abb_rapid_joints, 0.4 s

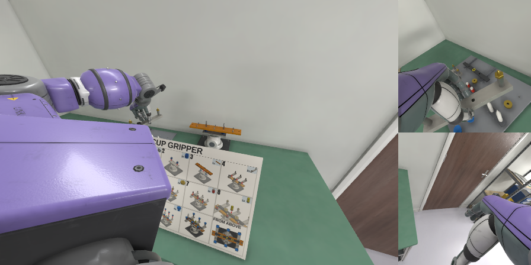R joints 25 133 37 110 119 -71 43, 419 -221 477, 0 0 -100, 100 0 0, 96, tips 15 -12 123, 21 106 124, 4 106 125, -13 107 122. L joints 97 124 -78 100 60 -82 104, 161 730 222, 14 11 -98, 49 -87 -3, 21, tips 16 -30 124, 24 -65 125, 7 -65 125, -10 -43 56. Torso joints 432. Base. Head 63 32. Camera 123 83 517, 39 76 -52, 89 -45 0
T_ROB_R: MoveAbsJ [24.6,133.3,37.2,110.2,118.8,-71.0,42.6], vmax, fine, tool0;
T_ROB_R: g_MoveTo 96.0;
T_ROB_R: Set_thumb [15.0,-12.0,123.1];
T_ROB_R: Set_index [21.1,105.6,124.2];
T_ROB_R: Set_middle [4.0,106.2,125.3];
T_ROB_R: Set_ring [-12.5,106.7,121.6];
T_ROB_L: MoveAbsJ [97.1,124.2,-77.8,99.9,59.7,-81.7,104.3], vmax, fine, tool0;
T_ROB_L: g_MoveTo 20.6;
T_ROB_L: Set_thumb [15.9,-29.6,124.0];
T_ROB_L: Set_index [24.0,-65.4,124.8];
T_ROB_L: Set_middle [6.6,-65.2,124.8];
T_ROB_L: Set_ring [-10.1,-43.1,55.7];
Set_torso [431.7];
Set_base [0.0,0.0,0.0];
Set_head [63.1,31.5];

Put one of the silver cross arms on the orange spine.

T_ROB_R: MoveAbsJ [25.1,133.4,37.3,110.6,118.8,-71.2,42.9], vmax, fine, tool0;
T_ROB_R: Set_thumb [14.9,-11.9,123.1];
T_ROB_L: MoveAbsJ [97.3,124.4,-77.9,99.8,59.9,-81.3,103.9], vmax, fine, tool0;
T_ROB_L: g_MoveTo 5.7;
T_ROB_L: Set_thumb [18.1,-49.4,117.1];
T_ROB_L: Set_index [22.6,-55.8,122.3];
T_ROB_L: Set_middle [5.4,-56.6,121.3];
T_ROB_L: Set_ring [-10.1,-43.2,55.8];
Set_base [37.8,-32.4,-9.3];
Set_head [63.0,31.5];
